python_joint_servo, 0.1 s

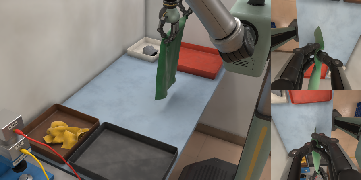R joints 157 30 -116 123 -67 54 3, 374 -122 461, 0 0 -100, -100 3 0, 0, tips 0 -6 143, 23 -3 144, 0 10 149, -23 -2 144. L joints 147 29 -112 126 -66 44 6, 380 105 407, 0 0 -100, 100 -2 0, 0, tips 0 9 146, 23 2 145, 0 -8 149, -23 2 144. Torso joints 779. Base. Camera -25 1227 933, 37 -74 -56, -89 -45 0
right.servo_j([2.742, 0.516, -2.020, 2.141, -1.171, 0.934, 0.044])
right.gripper.move(0.000)
right.move_thumb(0.000, -0.006, 0.143)
right.move_index(0.023, -0.003, 0.144)
right.move_middle(0.000, 0.010, 0.149)
right.move_ring(-0.023, -0.002, 0.144)
left.servo_j([2.574, 0.509, -1.954, 2.203, -1.151, 0.771, 0.105])
left.gripper.move(0.000)
left.move_thumb(0.000, 0.009, 0.146)
left.move_index(0.023, 0.002, 0.145)
left.move_middle(0.000, -0.008, 0.149)
left.move_ring(-0.023, 0.002, 0.144)
torso.move(0.779)
base.move(0.000, 0.000, 0.000)

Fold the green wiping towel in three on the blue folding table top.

right.servo_j([2.740, 0.514, -2.023, 2.139, -1.171, 0.935, 0.036])
right.move_thumb(0.000, 0.000, 0.140)
right.move_index(0.023, -0.002, 0.144)
right.move_middle(0.000, -0.001, 0.144)
left.servo_j([2.572, 0.509, -1.954, 2.204, -1.151, 0.771, 0.106])
left.move_thumb(0.000, -0.004, 0.139)
left.move_index(0.023, 0.003, 0.144)
left.move_middle(0.000, 0.006, 0.144)
left.move_ring(-0.023, 0.003, 0.144)
